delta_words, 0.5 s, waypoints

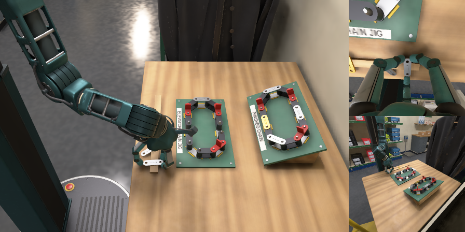R -36 732 552, 0 100 0, -43 0 -90, 43, tips 0 -14 153, 14 8 153, -51 29 152. Base. Camera 752, 0 70 71, 100 -1 0

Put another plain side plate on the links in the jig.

R up 7 close 15t500502499i497498499m503498500 B500500500
